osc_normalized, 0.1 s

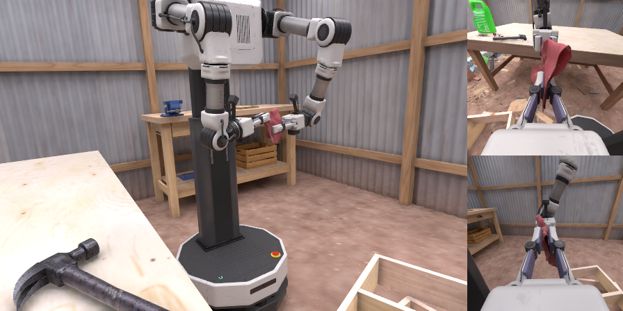R 368 -38 949, -17 97 19, 98 17 0, 12. L 358 15 902, 17 -98 -12, -99 -17 0, 2. Camera 1146 -615 1035, -84 49 -22, 51 86 -6

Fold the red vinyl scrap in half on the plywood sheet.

[0.000, 0.000, 0.000, 0.000, 0.000, 0.000, 0.75, 0.000, 0.000, 0.000, 0.000, 0.000, 0.000, 1.00]
